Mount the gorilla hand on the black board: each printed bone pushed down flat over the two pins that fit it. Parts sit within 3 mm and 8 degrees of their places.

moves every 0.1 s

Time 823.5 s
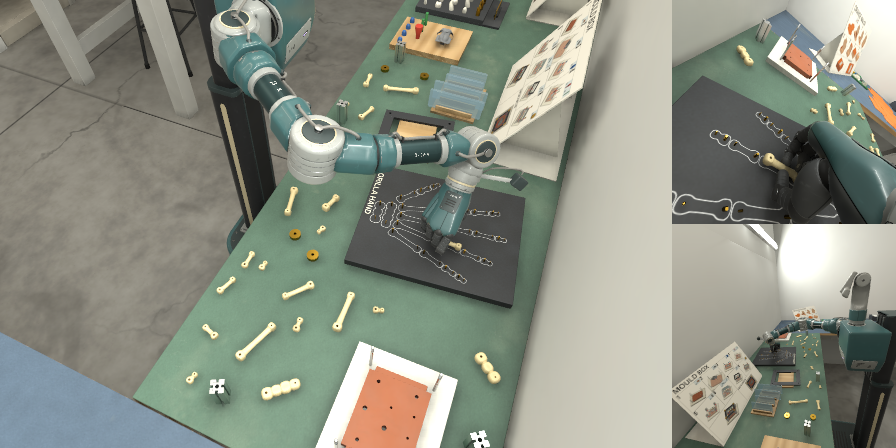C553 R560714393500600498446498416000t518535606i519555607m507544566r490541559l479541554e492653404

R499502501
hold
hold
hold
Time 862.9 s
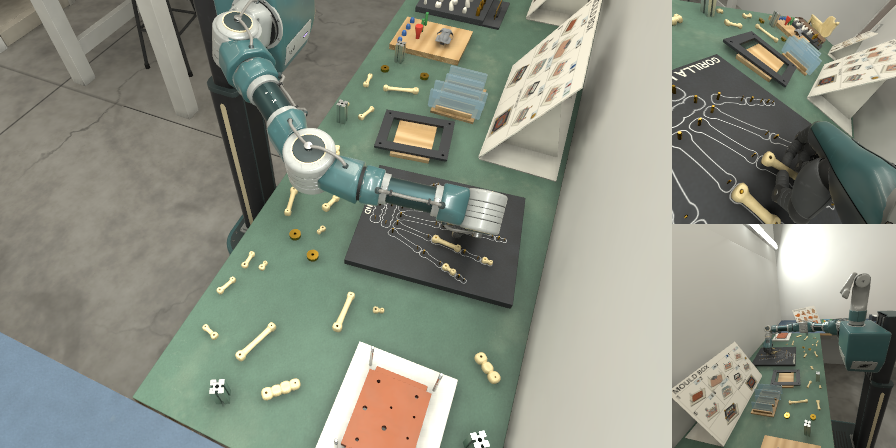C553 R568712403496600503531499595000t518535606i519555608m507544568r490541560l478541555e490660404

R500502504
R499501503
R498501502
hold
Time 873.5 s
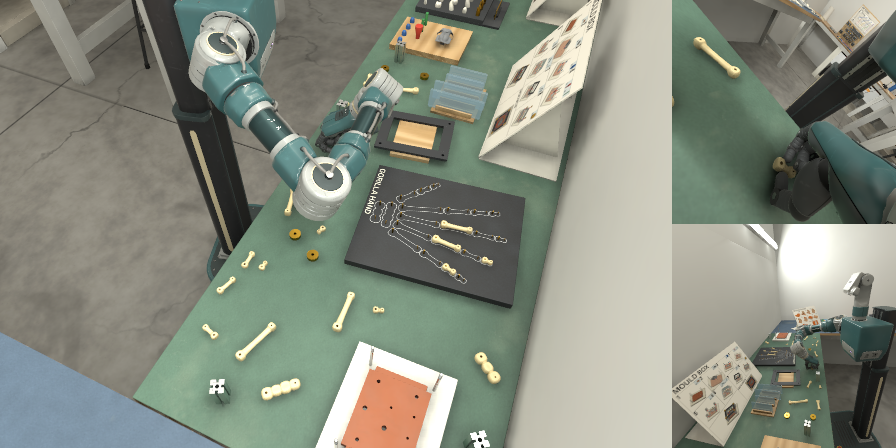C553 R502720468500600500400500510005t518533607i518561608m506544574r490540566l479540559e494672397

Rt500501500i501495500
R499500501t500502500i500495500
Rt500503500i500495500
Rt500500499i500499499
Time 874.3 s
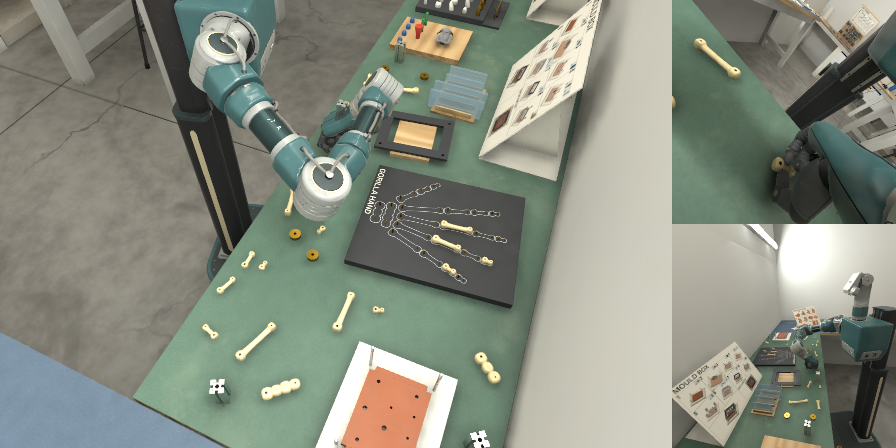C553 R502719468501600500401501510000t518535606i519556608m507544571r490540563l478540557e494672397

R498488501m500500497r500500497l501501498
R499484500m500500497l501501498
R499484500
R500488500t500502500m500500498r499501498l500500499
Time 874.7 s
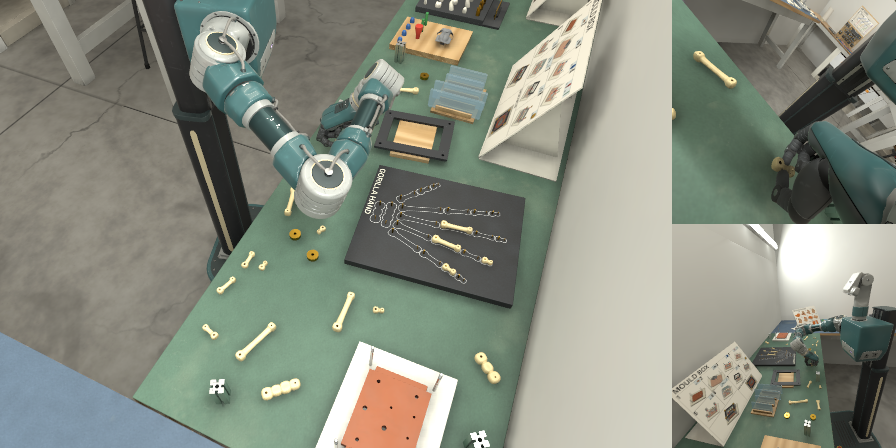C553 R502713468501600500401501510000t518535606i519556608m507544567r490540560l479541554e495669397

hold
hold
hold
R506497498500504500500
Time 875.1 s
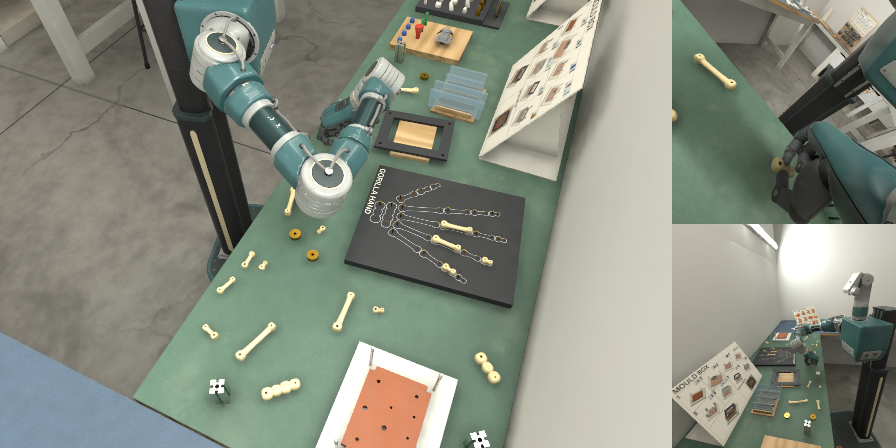C553 R502712468501600500401501510001t518534606i519556608m507544566r490541559l479541554e495669396

R514494493500508501500
R528489482500517501500
R539487474500524500500e485485483
R550488467500530500500e485483483
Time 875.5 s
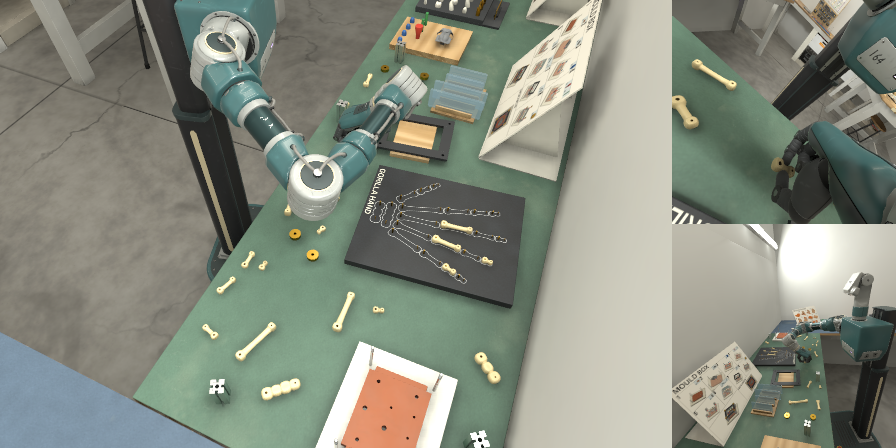C553 R515708460500600501407500536001t518534606i519556608m507544566r490541559l479541554e491665392

R556492464500533500500
R558496462500534500500
R556500462500534500500
R552502465500532500500
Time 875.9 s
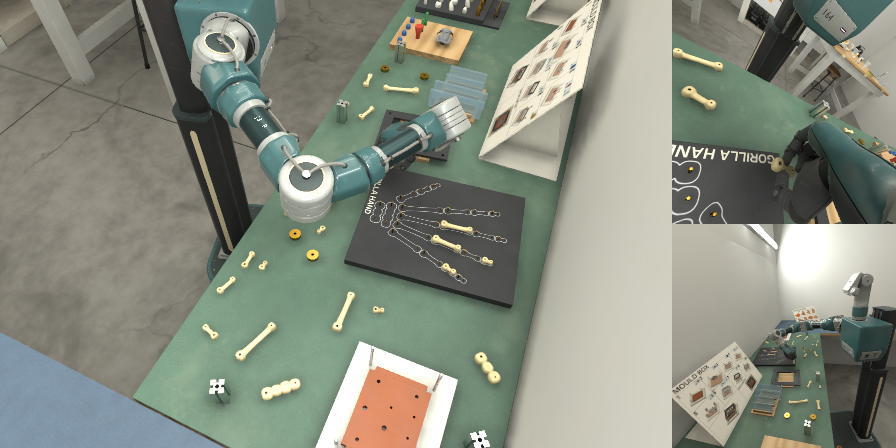C553 R538707444499600502433498574001t518534606i519556608m507544566r490541559l479541554e488662389

R547504470500528500500
R538507476499522499500
R528509483499517499500e504500503
R517508489499511499500e501499501
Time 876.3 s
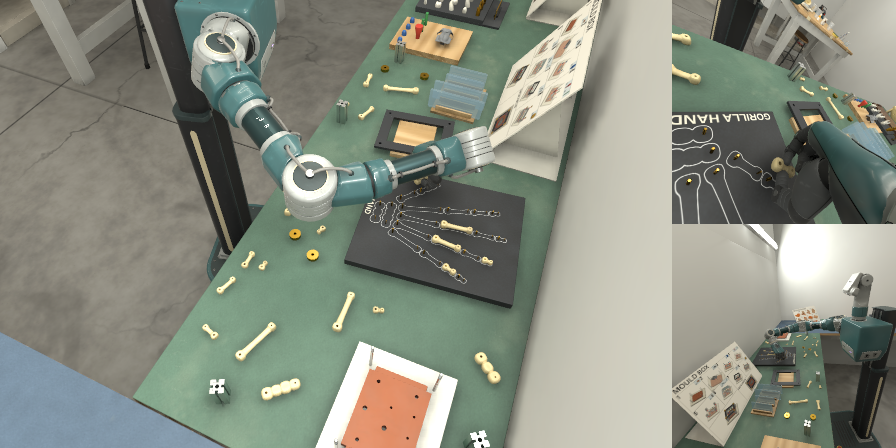C553 R552710434499600502458498591001t518534606i519556608m507544566r490541559l479541554e489662390

R509504494500507499500
R503502498
hold
hold
hold
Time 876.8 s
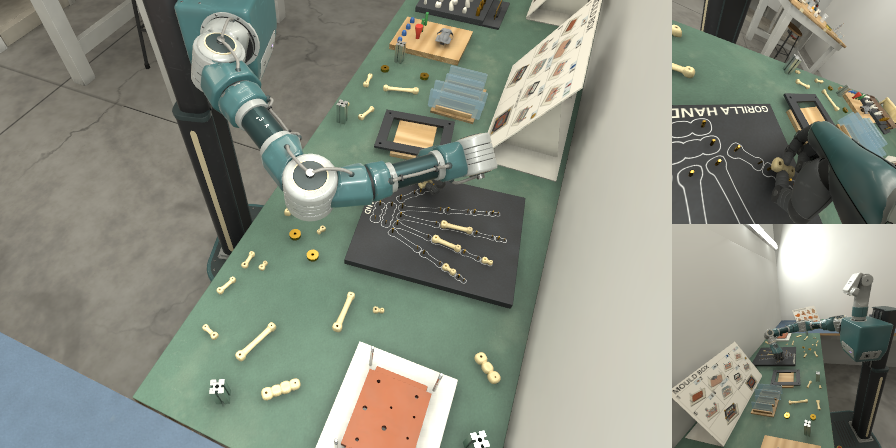C553 R554711433500600502462498592001t518534606i519556608m507544566r490541559l479541554e490662390

R498499500
R498499498500501500500
R498500499
R499501501
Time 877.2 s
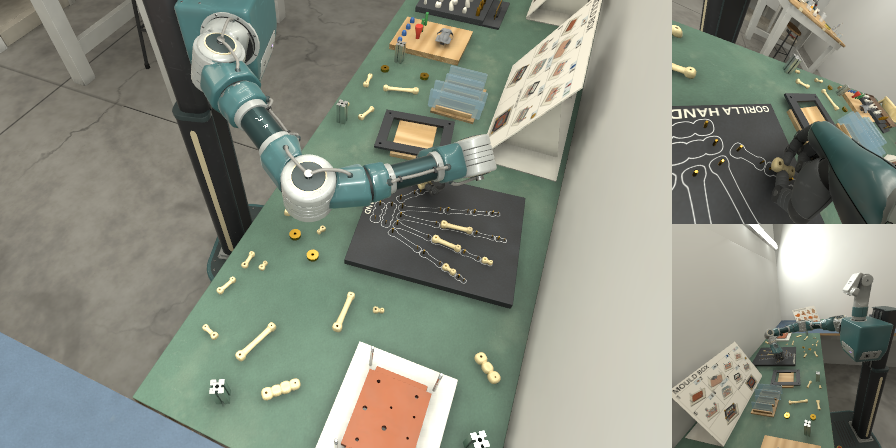C553 R554711432500600502462498593001t518534606i519556608m507544566r490541559l479541554e489662390

R500502503
R500502503
R500503504
R499502503
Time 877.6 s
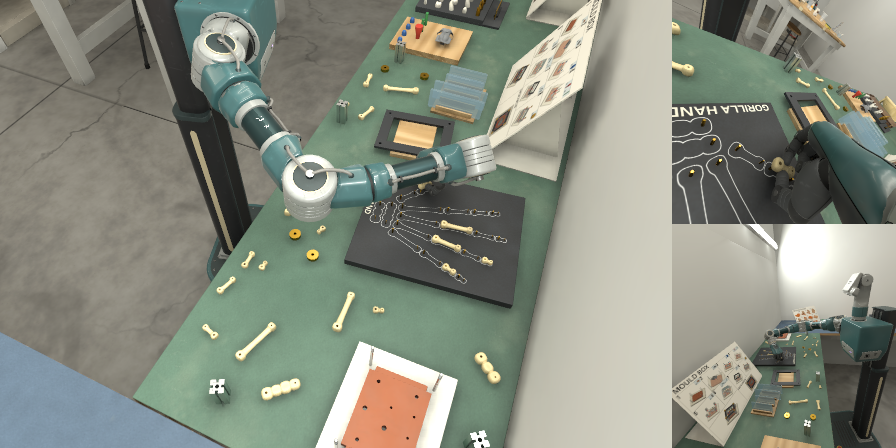C553 R554712433500600502462498593001t518534606i519556608m507544566r490541559l479541554e489663390

R499502502
hold
hold
hold
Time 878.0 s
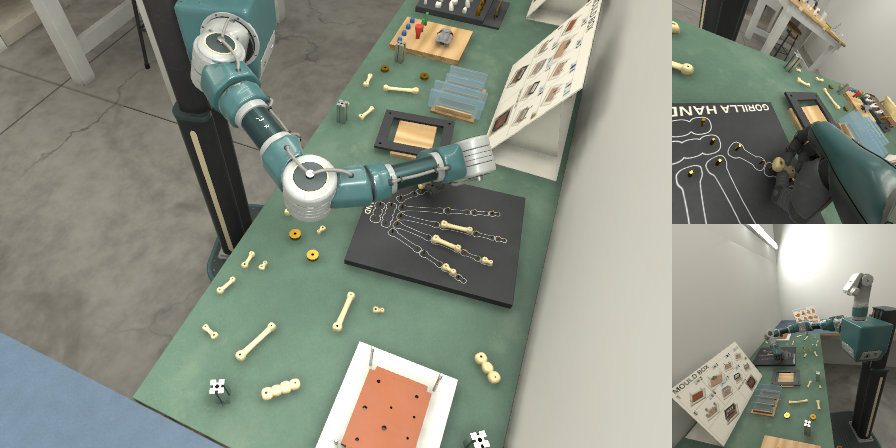C553 R554712433500600502462498593000t518534606i519556608m507544566r490541559l479541554e489663390

R499498500501500498500
R499496500502501496500
R499496499
R499498500
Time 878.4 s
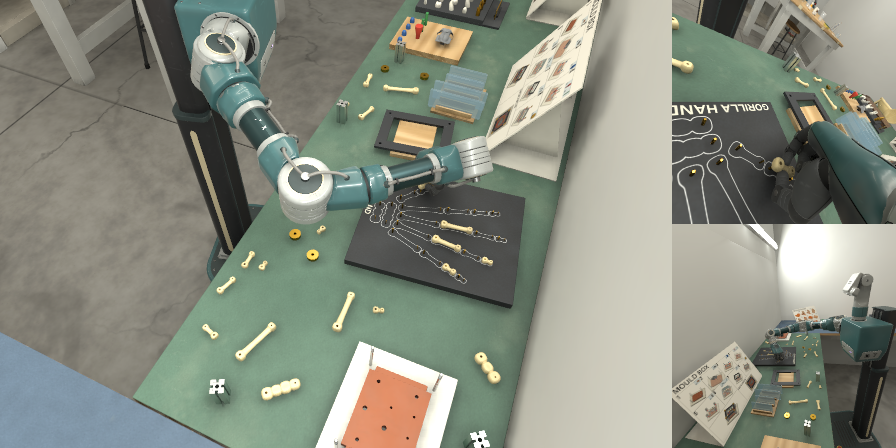C553 R554711433503600504463497593001t518534606i519556608m507544566r490541559l479541554e488663389

R499500500
R499501501
R499501500
R499501500
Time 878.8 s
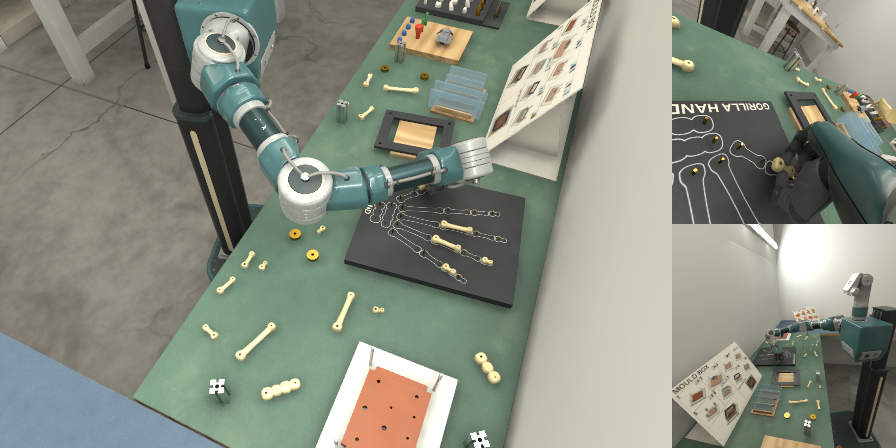C553 R554712432503600504463497593001t518534606i519556608m507544566r490541559l479541554e487663389

R499502501
R499502501
hold
hold
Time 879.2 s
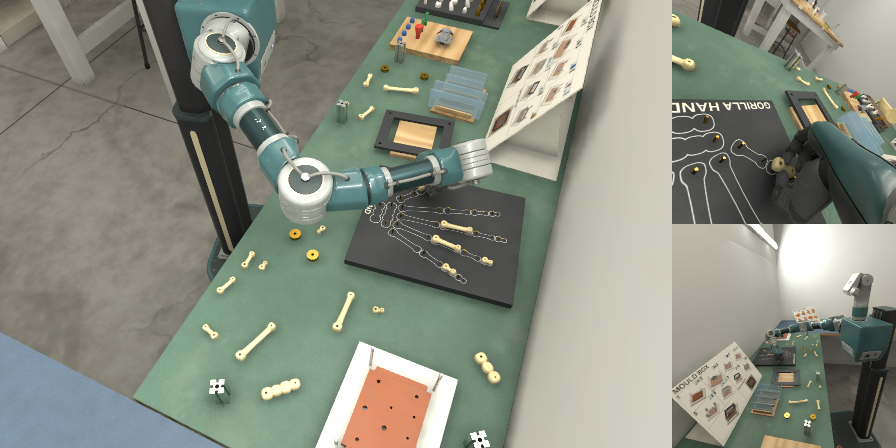C553 R554713432503600504463497593000t518534606i519556608m507544566r490541559l479541554e487663389

R499500501500501499500
hold
hold
hold
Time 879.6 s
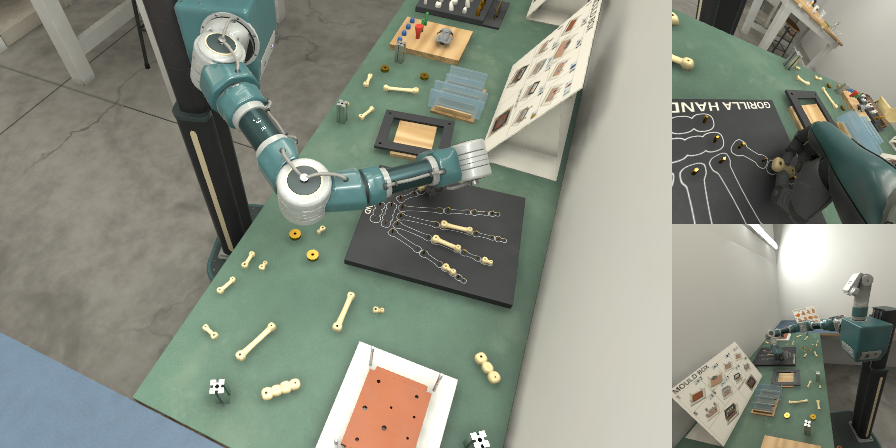C553 R554713432504600504464498593000t518534606i519556608m507544566r490541559l479541554e487664388

R499502501
R499504501
R499505501
R499504501
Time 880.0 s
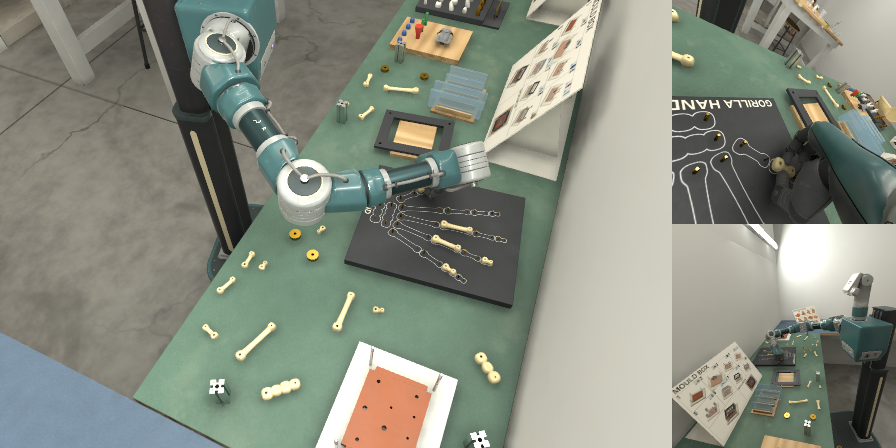C553 R554714432504600504464497593000t518534606i519556608m507544566r490541559l479541554e487664389

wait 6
R498499500
hold
Rt501502499r500501500
Ri500497498
hold
Rt500501499i500498499
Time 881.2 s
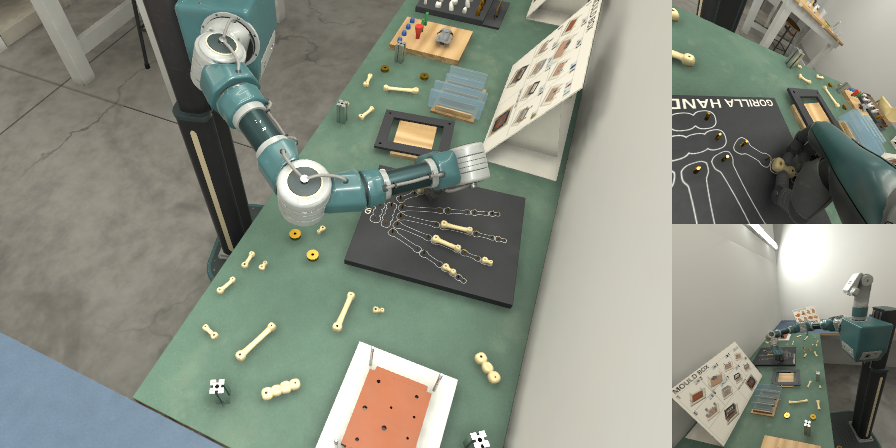C553 R554715432504600504464498593001t517534606i519556608m507544566r490541559l479541554e487664389

R499499501t499500500i501500500r500499500
Rt500499500i500501500
Rt500498500i500502500
Rt501497500i500502500
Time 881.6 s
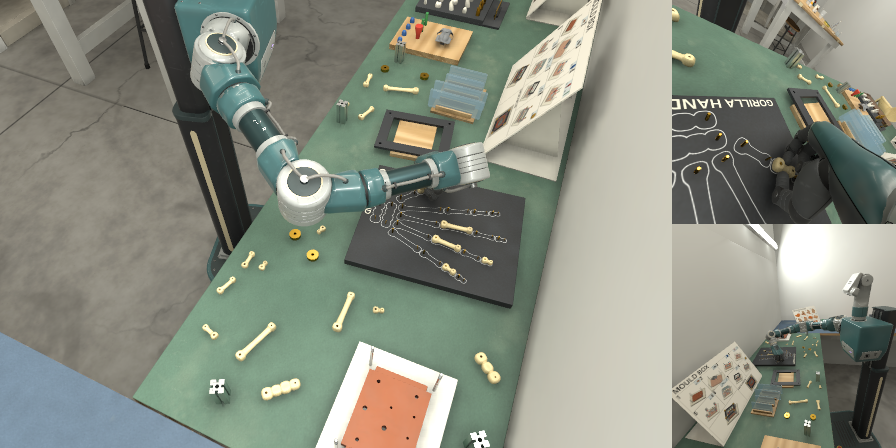C553 R554715432504600504464498593002t517533606i519558608m507544566r490541559l479540554e487664389

Rt500497500i500503500
Rt500498500
Rt500501500i499503500m500500503r500500502l500500502
Rm500500505r500500504
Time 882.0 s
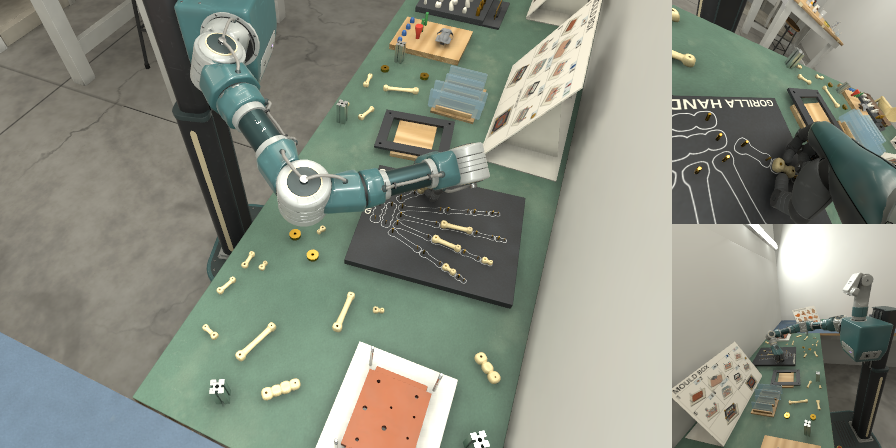C553 R554715432504600504464498593006t517531606i519561608m507544567r490540560l478540554e487664389

R500499501m500500506
R500496502r500501503l500500502
R500490503499499501500m500500503r500500502
R496484513499498501500r500500502l500500502
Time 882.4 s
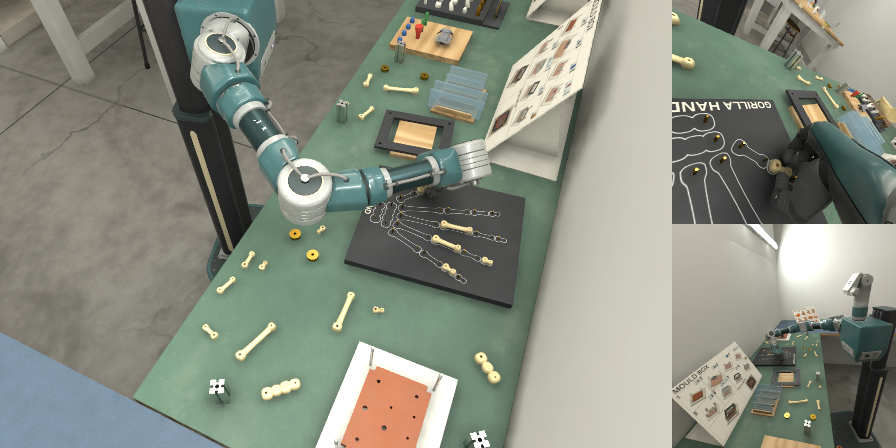C553 R554712433503600504463498593006t517532606i518562608m507544574r490541564l478540557e487664389

R489481530499495500500
R480484548499491500500r500500501e507496504
R474491562499489500500l501499501e511500508
R472498569499488501500e517504514
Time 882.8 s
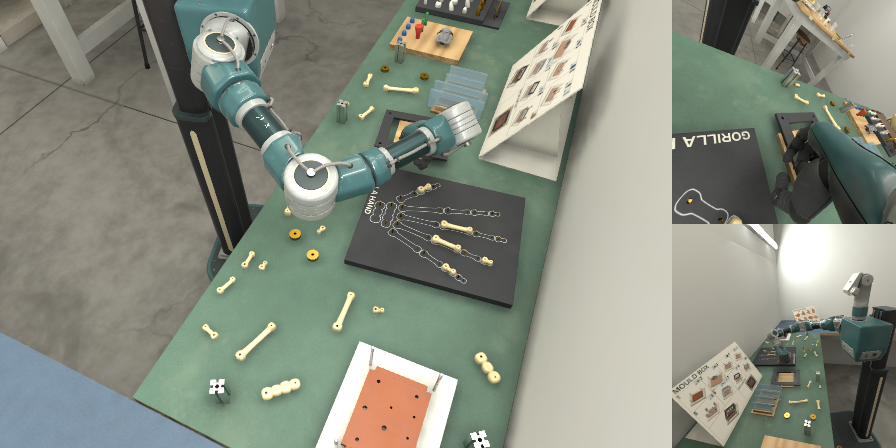C553 R546707453503600502452499588006t517532606i518562608m507544574r490541566l479540559e490662390

R472502571500487501500e522509520
R474501569500487501500e525509524
R473502567499488501500e527508528
R474504565499488500500e528508532
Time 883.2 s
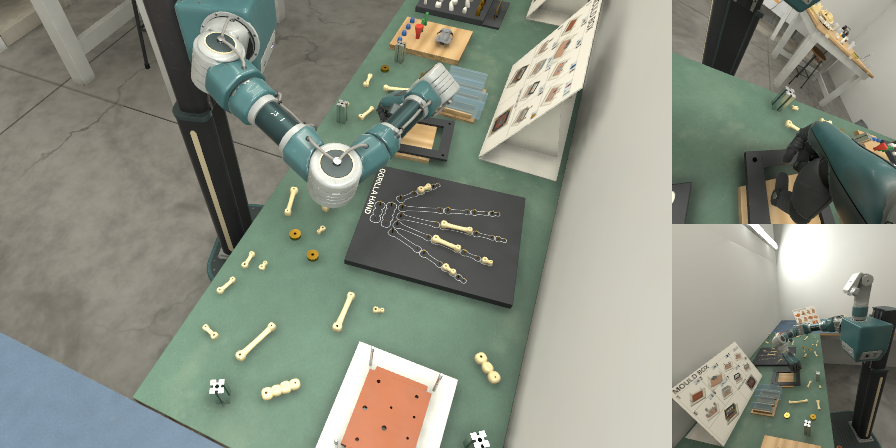C553 R537708477501600501439499579006t517532606i518562608m507544574r490541566l479539559e500665400

R476506563500488500500e528508536
R478508557500490500500
R480508547500492500500
R484507534500494500500
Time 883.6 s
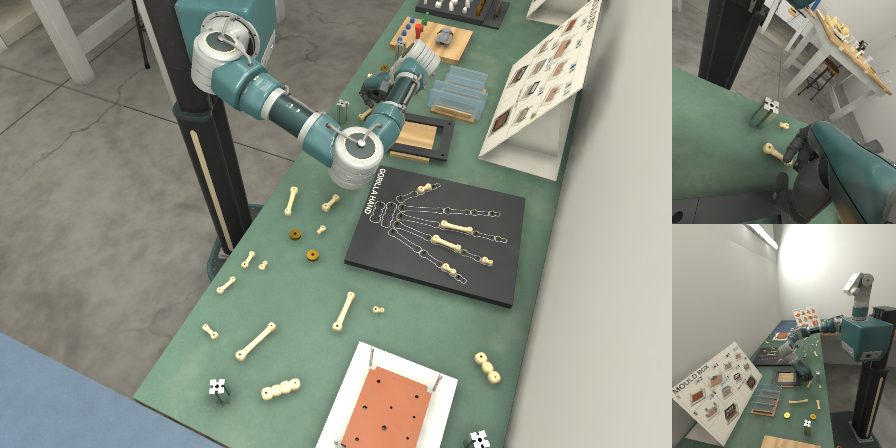C553 R527711501501600501427500569006t517532606i518562608m507544574r490541566l479539559e510669414

R490504521499496500500
R494501511499498500500
R497500505
hold
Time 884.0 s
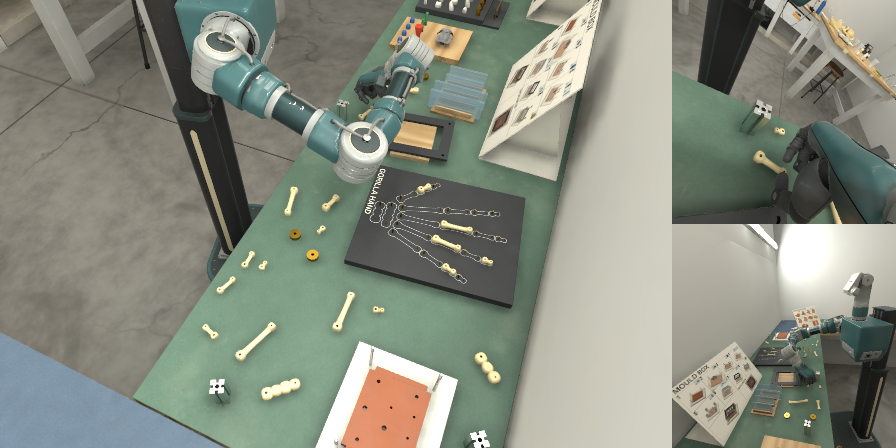C553 R525712505501600500425501567006t517532606i518562608m507544574r490541566l479539559e513670419

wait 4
R500500501
hold
hold
hold
R493504499t500497500i499502500
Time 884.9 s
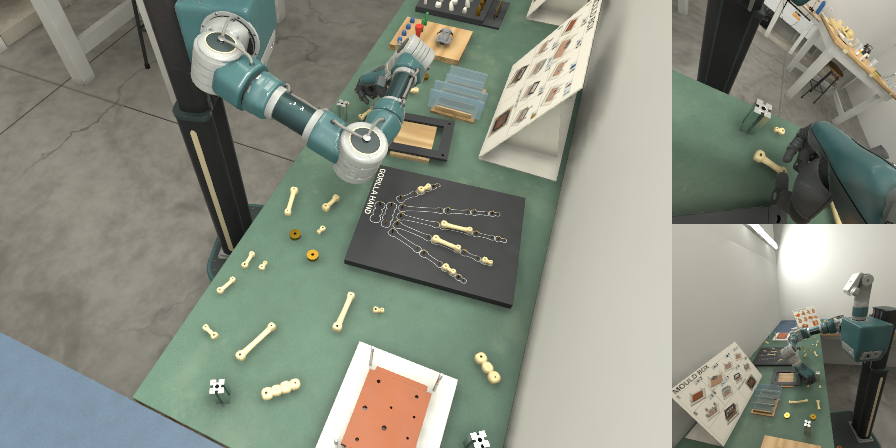C553 R526712505501600500425501567006t517532606i518562608m507544574r490541566l479539559e513670419

R488509497500501500500
R489512497i500502500
R495512500
R498512502
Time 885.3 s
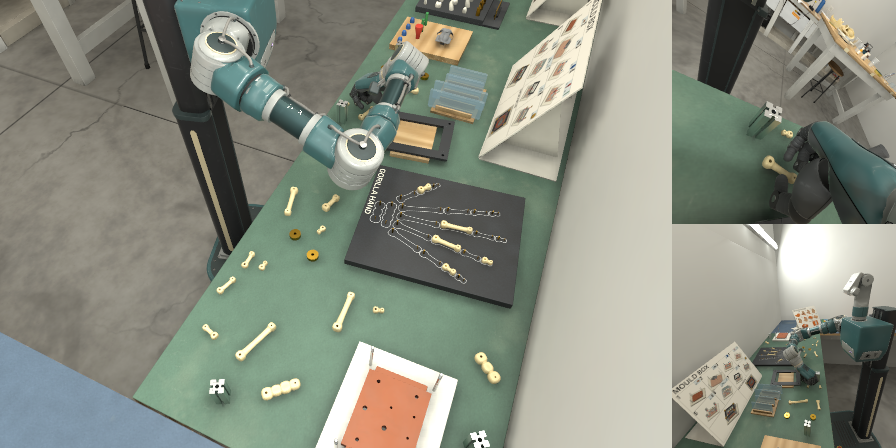C553 R522716504501600500426501567010t517529606i518564608m507544574r490541566l479539559e511672417

R499511502
R499508500
R500504500
R500502500
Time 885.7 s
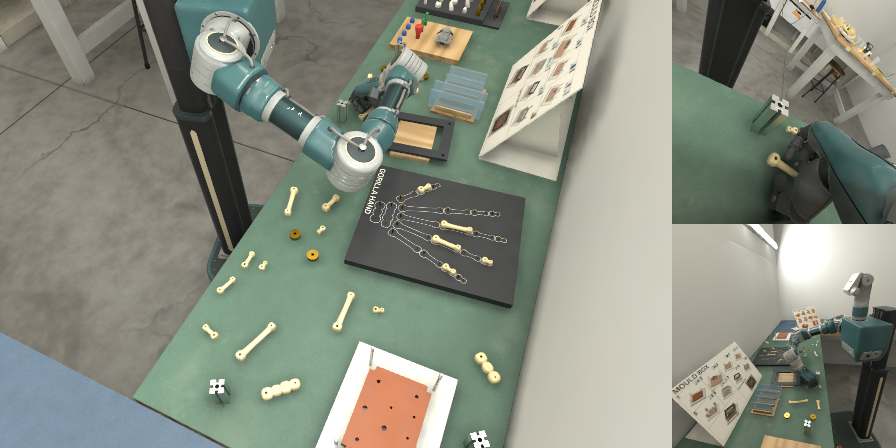C553 R522720504501600500426501567010t517529606i518565608m507544574r490541566l479539559e510674417

hold
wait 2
Rt500505500i500495500
hold
Ri500495500
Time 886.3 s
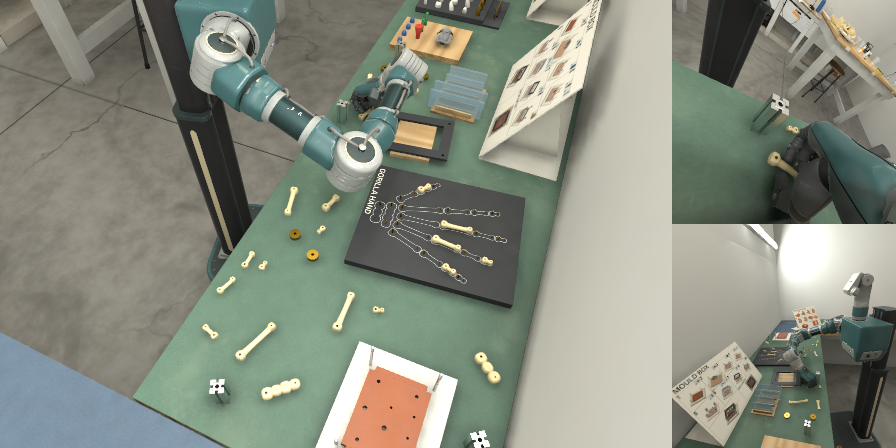C553 R522720504501600500426500567006t517532606i518562608m507544574r490541566l479539559e510674417

Ri500495500
Rt500501500i500495500
Rt500502500i500495500
Rt501500500i500499500
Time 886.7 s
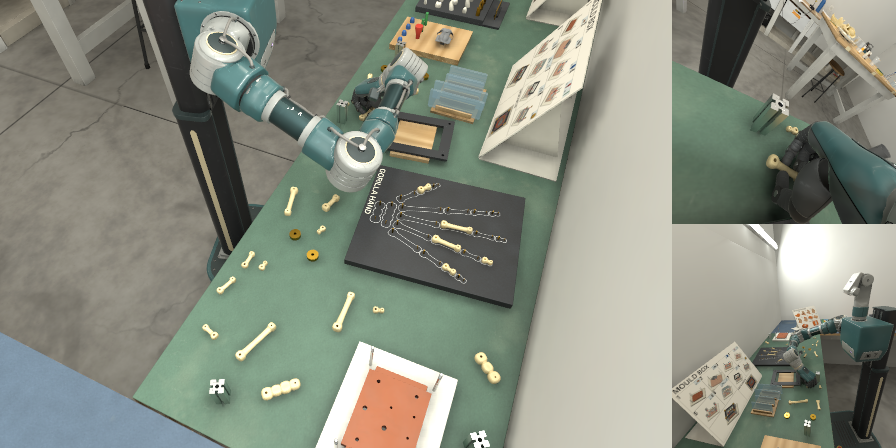C553 R522720504501600500426500567000t517534607i519556608m507544574r490541566l479539559e510674417

Rt500501499i500499499m500500499r500500499
Rt500502498i500498498m500500497r500500497l500500497
Rt500503498i500497498
Ri501497499m500500497r500500497
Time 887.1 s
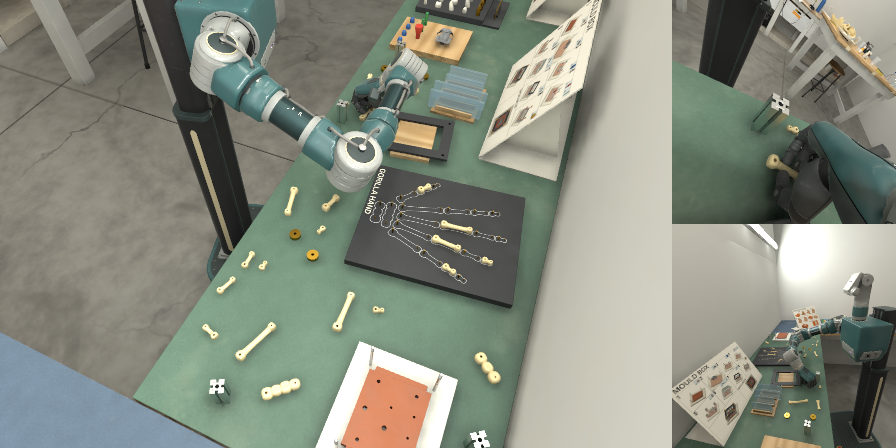C553 R523720504501600500426501567000t517535606i519556607m507544572r490540563l479539557e510674417

Rm500500497r500500497l500501498
Rt500501500i500498500m500500497r500501498
hold
hold
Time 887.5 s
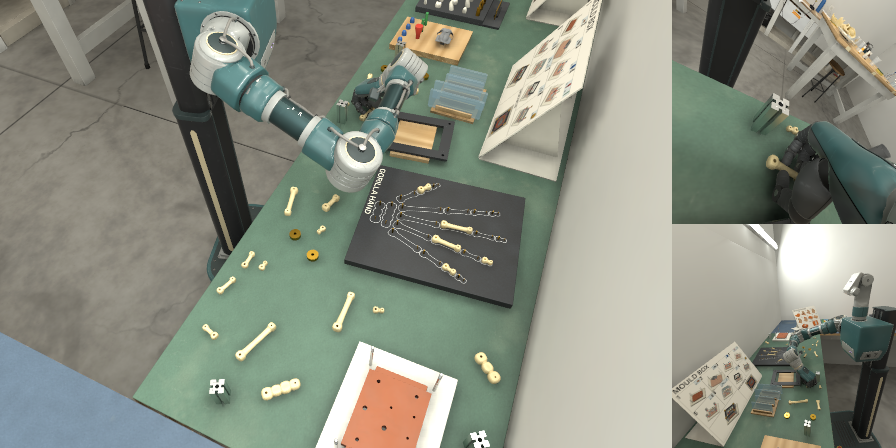C553 R522720504501600500426501567000t517535606i519555607m507544568r490541561l478540555e510674417

hold
R500499501
R500497501
R499494501
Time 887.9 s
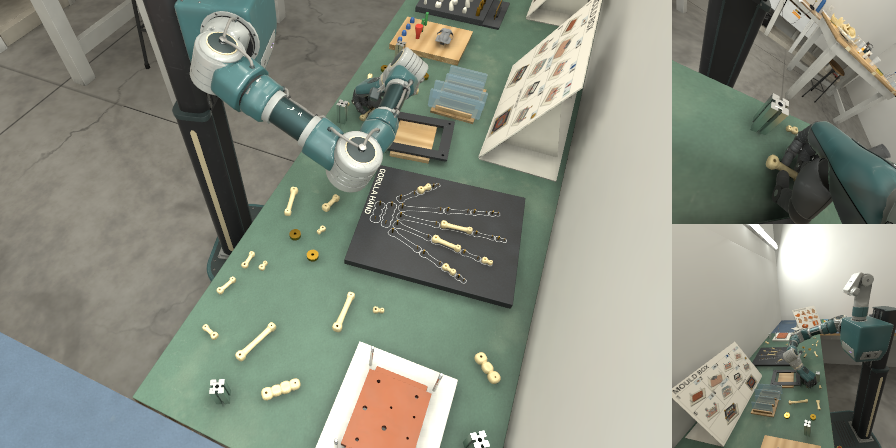C553 R523719504501600500426501567000t517535606i519555608m507544568r490541561l478540555e510674417

R498490502t501503499i501497499
R498486502e503491499
R499482501e504489499
R499484501e503491499
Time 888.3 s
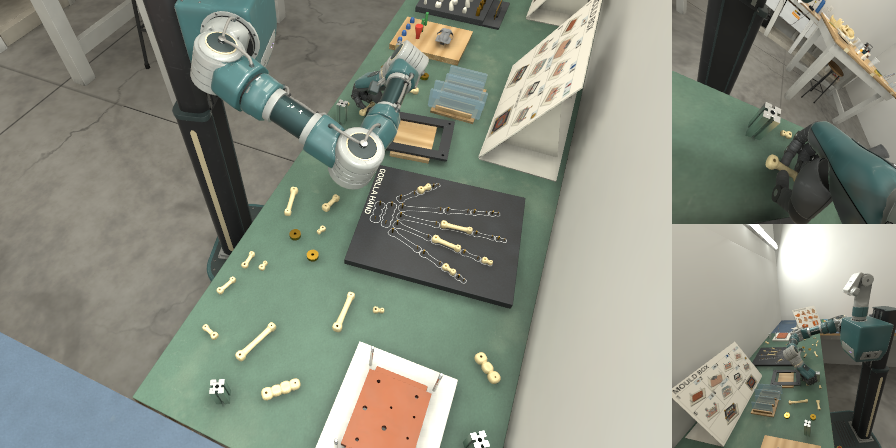C553 R522714504501600500426501567000t518535606i519555608m507544568r490541561l478540555e511671417

hold
hold
hold
R503498494500502500500
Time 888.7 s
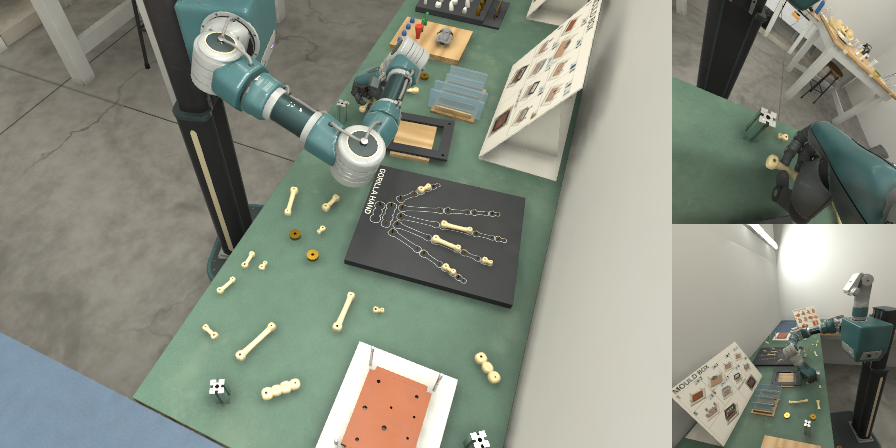C553 R522712504501600500426501567000t518535606i519555608m507544568r490541561l478540555e511670416

R507496485500505501500
R514493470500509501500
R520492458500513501500
R527491449499516500500
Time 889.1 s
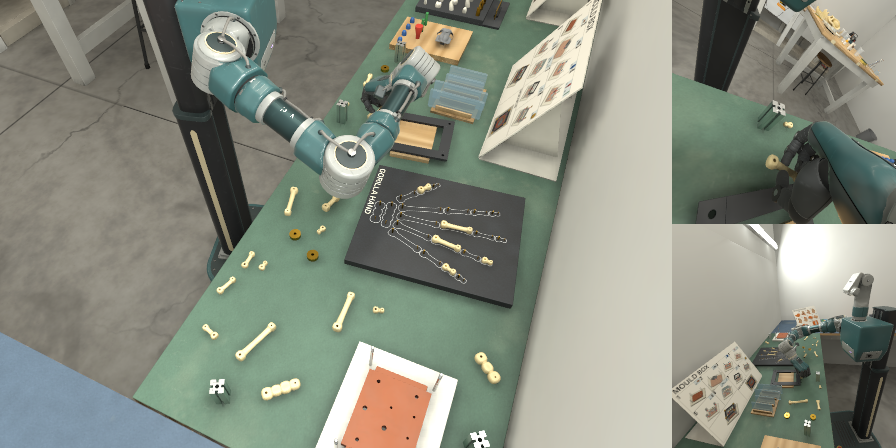C553 R528710493500600500434500575000t518535606i519555608m507544568r490541561l478540555e506668408

R531491445499518501500e476488468
R534490444499518501500e477486471
R535489444500518500500e479487476
R534491444500518500500
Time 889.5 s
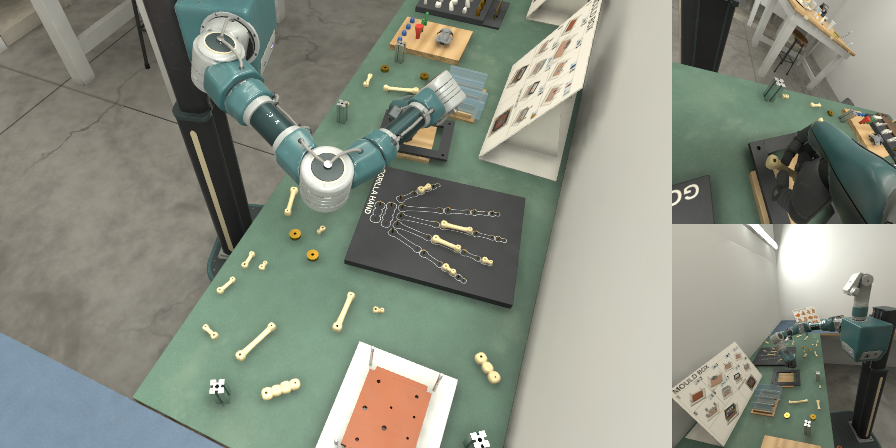C553 R543705467499600500458499591000t518535606i519555608m507544568r490541561l478540555e497664396

R533494443499519501500
R531499443499519501500
R530502443499518500500
R530505442500518500500e492496493
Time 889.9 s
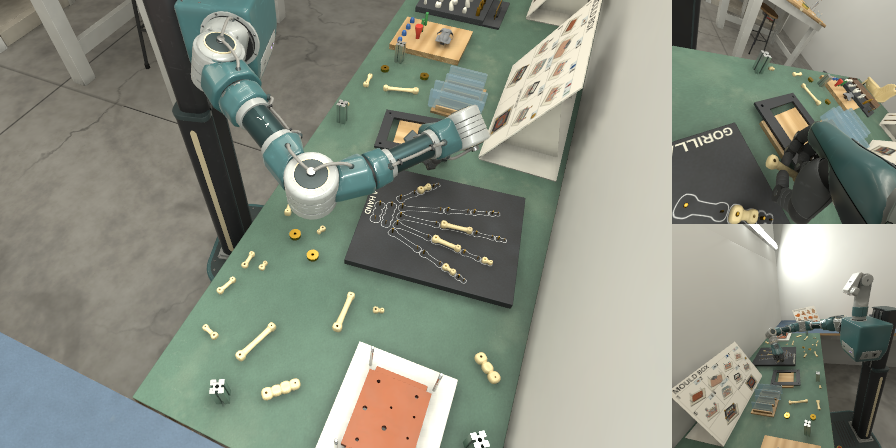C553 R556705443497600501483499598000t518535606i519555608m507544568r490541561l478540555e490662390

R530505443500518500500e497495496
R528504447499517500500i500497498
R525504454499515500500
R520505464499512500500
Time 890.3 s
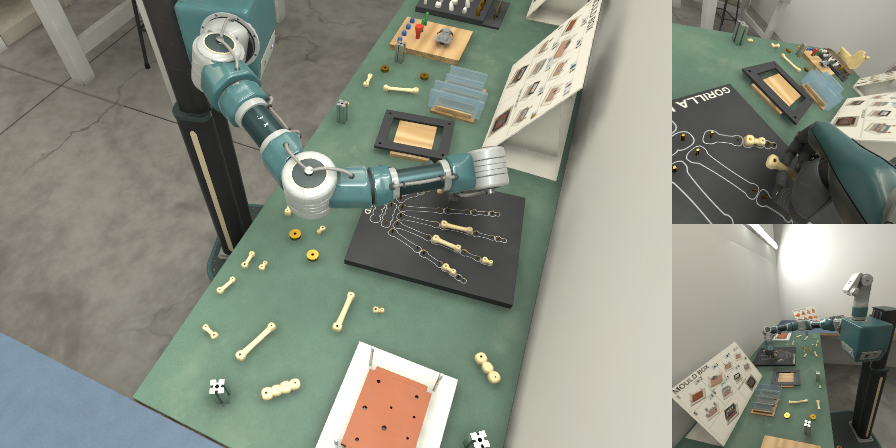C553 R567708422497600502506498600000t518535606i519555608m507544568r490541561l478540555e490660390

R515507473500509500500m500500499r500500499
R509506483500505500500l500500499
R505505490500503500500
R502502496
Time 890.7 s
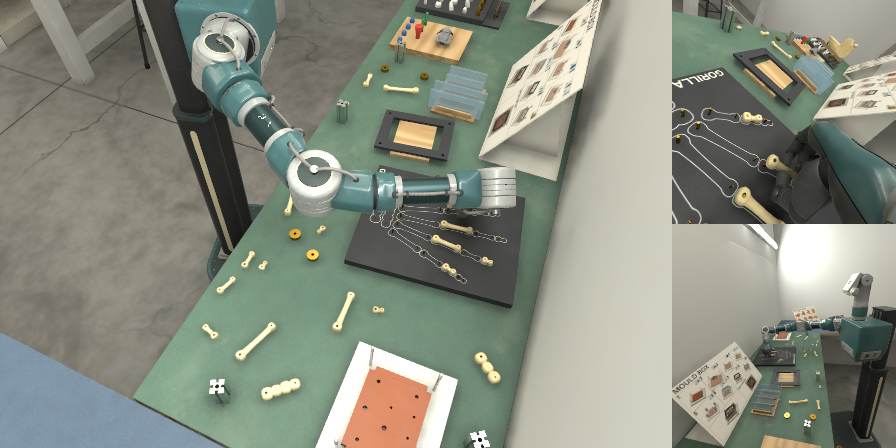C553 R571710415496600503513498599000t518535606i519555608m507544567r490541560l478541554e492661391

R501500499499501500500m500500501l501500500
Rl501500501
R499499502
hold
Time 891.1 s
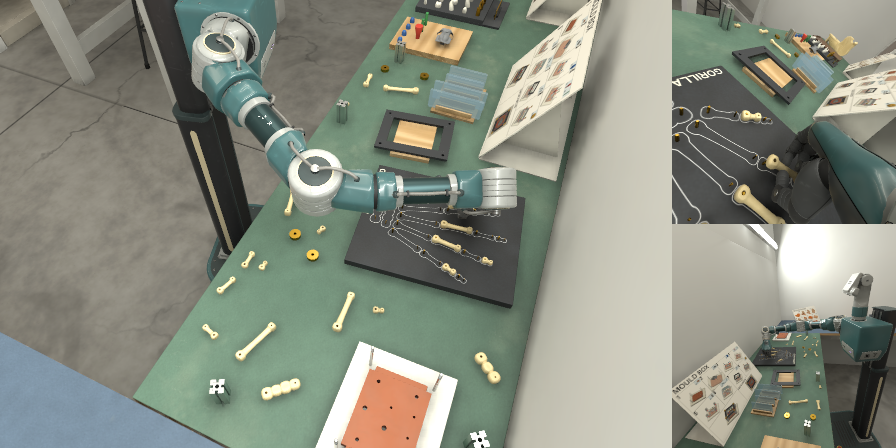C553 R571710415496600502513498599000t518535606i519555608m507544568r490541560l479540555e492661392

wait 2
R498501503500499500500
R498502504500498501500
R498502504
hold
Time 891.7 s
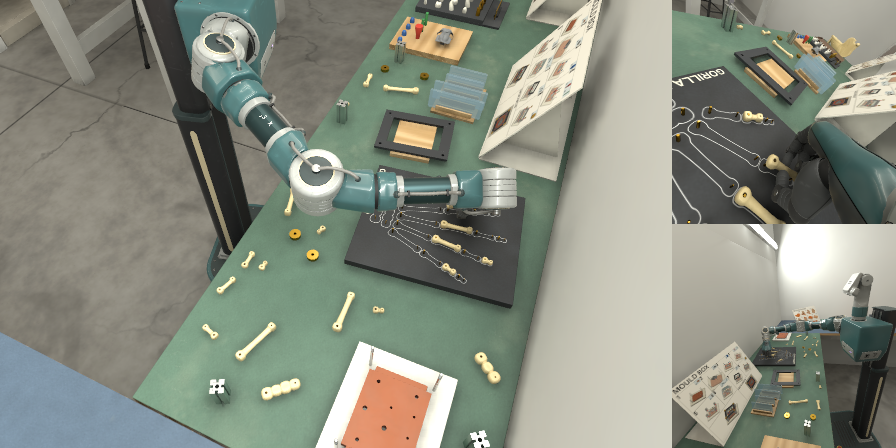C553 R571711416495600502512498599000t518535606i519555608m507544568r490541560l479541555e493661392

hold
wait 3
R498498501
hold
hold
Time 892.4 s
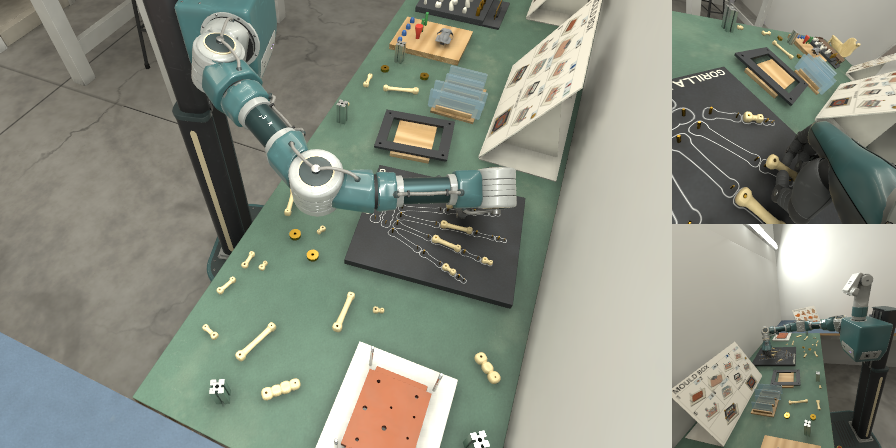C553 R570711416495600502512498599000t518535606i519555608m507544568r490541560l479541555e493661392

hold
R500501502
R500503503
R499503503
R499502503
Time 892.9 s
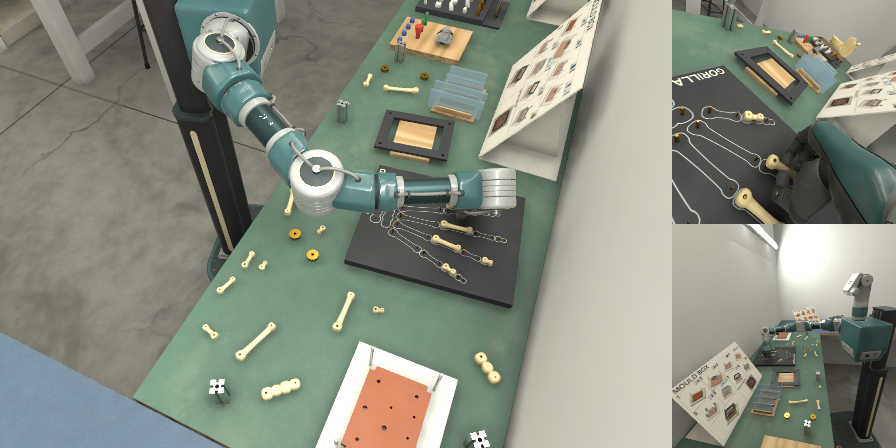C553 R571712416495600502512498599000t518535606i519555608m507544568r490541560l479541555e493662392

R499502503
R499502503
R499502502t500502500r500500501
hold
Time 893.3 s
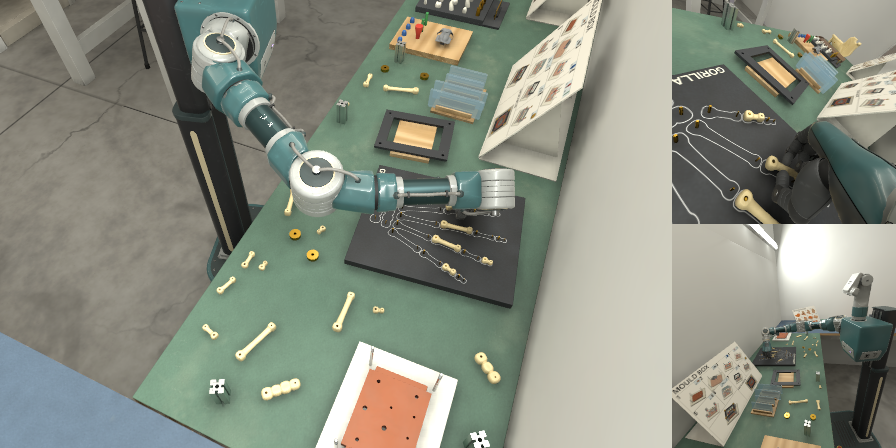C553 R570713417495600502512498599000t518535606i519555608m507544568r490541560l479541555e493662392

hold
hold
R500499501500501502500
R500498501501503505500
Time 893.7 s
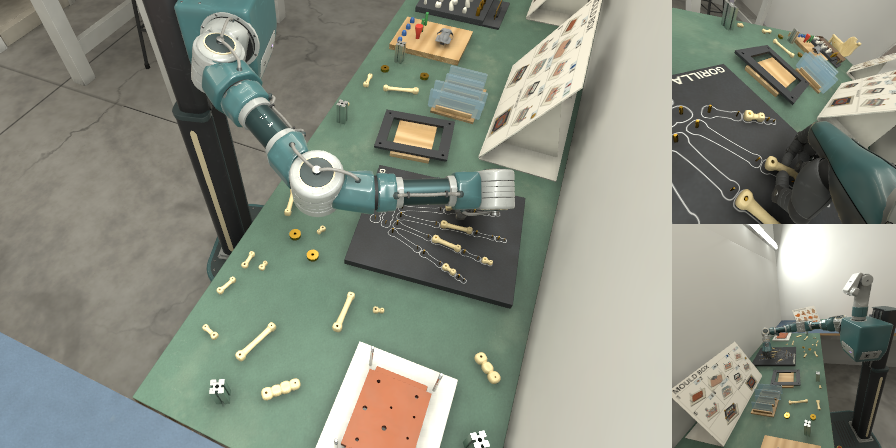C553 R570713417494600502512498599000t517534607i519555608m507544568r490541561l479540555e493662393

R500498501501504505500
R499499500500505503500
R499500500500504503500
R499500500500503504500
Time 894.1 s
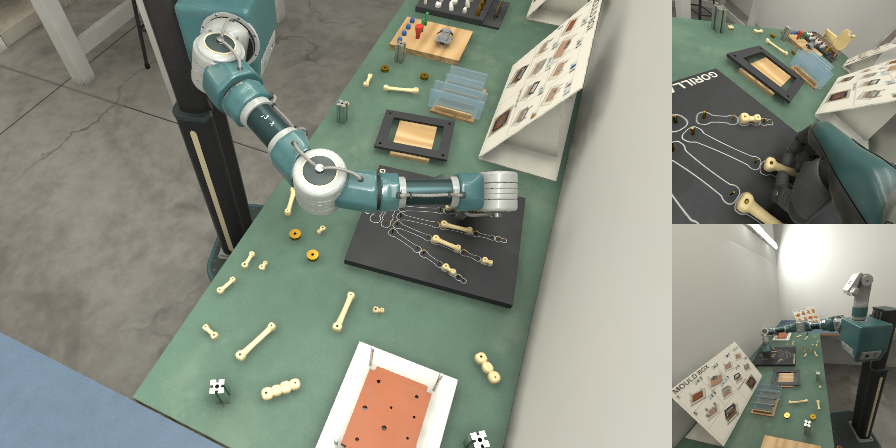C553 R570713416489599504518498598000t517534607i519554607m507544568r490541561l479540555e494662393

R499500501500501504500
R499500501500500504500
hold
R500500501500500502500
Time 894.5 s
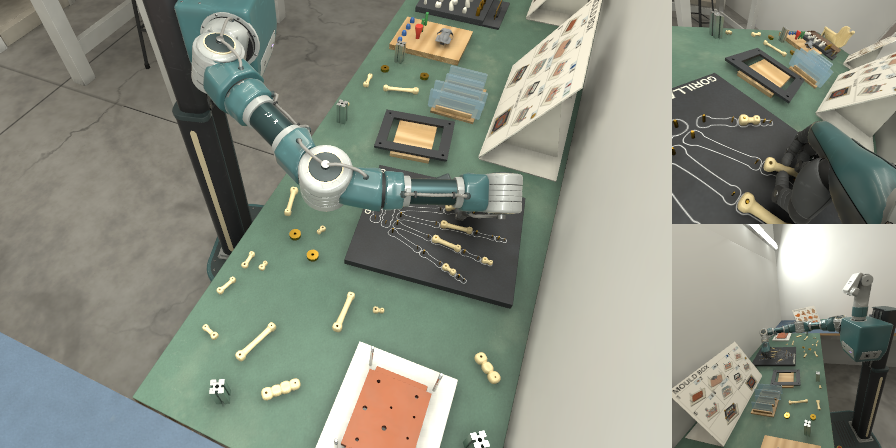C553 R570713416483599504519499598000t517534607i519554607m507544568r490541561l479540555e497662395

hold
R499500501
hold
hold
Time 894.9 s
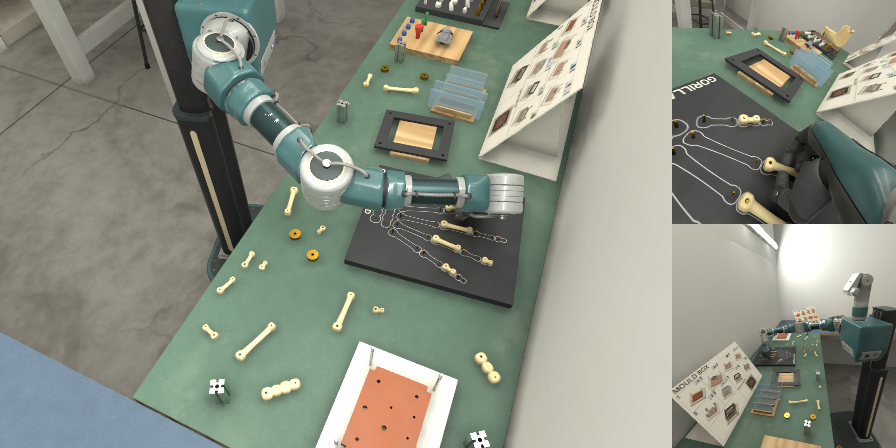C553 R570713416483598504519499598000t517534607i519554607m507544568r490541561l479540555e497662396

R499499501501501504500
R499498501501501507500
R500498502501501507500
R499498502500501504500t500503498i500499499
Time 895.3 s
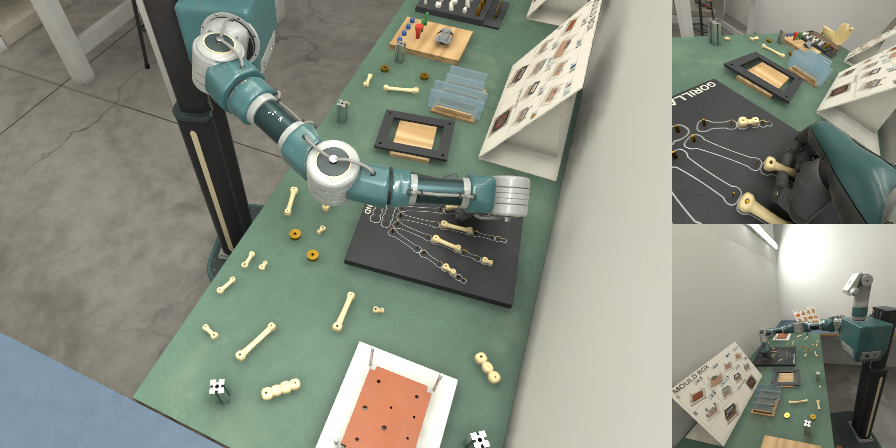C553 R570713416476597506520499598000t517534607i519554607m507544568r490541561l479540555e500662399

R498499501500502503500
R498500500500502503500
R499501501500501503500
R500501501500500502500
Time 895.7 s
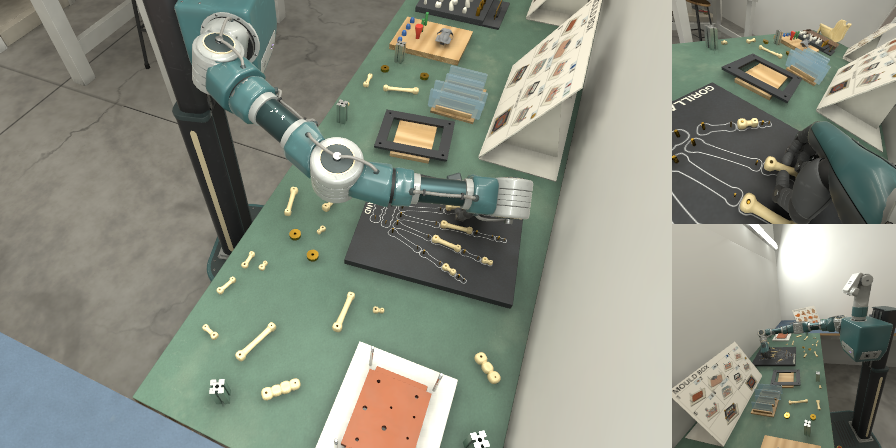C553 R570713416472596507522500597000t517535606i519555607m507544568r490541561l479540555e502662400

hold
R499500501
hold
hold
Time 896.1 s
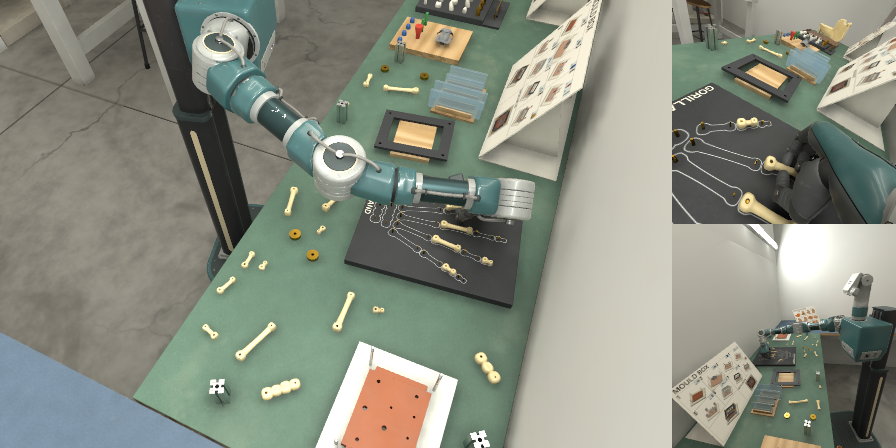C553 R570713416471595507522500597000t517535606i519555607m507544568r490541561l479540555e503662401

R499501502499500499500
R498503502499500497500
R498505502500500496500
R498505502500500496500e493501495
